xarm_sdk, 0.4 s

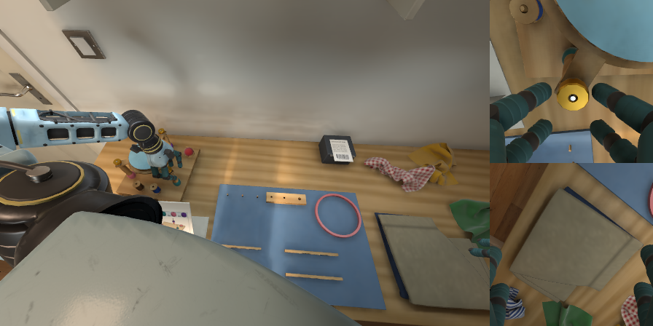R 378 -440 282, 0 0 -100, 50 87 0, 112, tips 19 -66 131, 19 66 131, -19 66 131, -19 -66 131. L 283 425 138, 2 -8 -100, 96 29 0, 32, tips 18 25 131, 19 -24 131, -19 -25 131, -19 25 131. Base. Head 29 57. Camera 113 33 714, 47 26 -84, 48 -88 0
right.set_servo_cartesian([377.8, -439.6, 282.3, 179.7, 0.1, 150.2])
right.set_gripper_position(850)
right.move_thumb(18.6, -65.9, 131.1)
right.move_index(18.6, 65.7, 131.2)
right.move_middle(-18.6, 65.7, 131.2)
right.move_ring(-18.6, -65.7, 131.2)
left.set_servo_cartesian([283.4, 424.5, 138.1, -180.0, 5.1, 106.6])
left.set_gripper_position(247)
left.move_thumb(18.4, 24.5, 131.2)
left.move_index(18.6, -24.2, 131.0)
left.move_middle(-18.6, -25.1, 130.9)
left.move_ring(-18.6, 25.0, 130.9)
base.move(0.0, 0.0, 0.0)
head.move(28.6, 57.3)

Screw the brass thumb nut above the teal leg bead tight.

left.set_servo_cartesian([285.6, 425.1, 138.7, -179.9, 5.0, 113.0])
left.set_gripper_position(246)
left.move_thumb(18.4, 25.1, 130.9)
left.move_index(18.6, -24.1, 131.0)
left.move_ring(-18.6, 24.6, 130.9)
base.move(0.0, -0.1, 0.0)
head.move(28.6, 57.2)
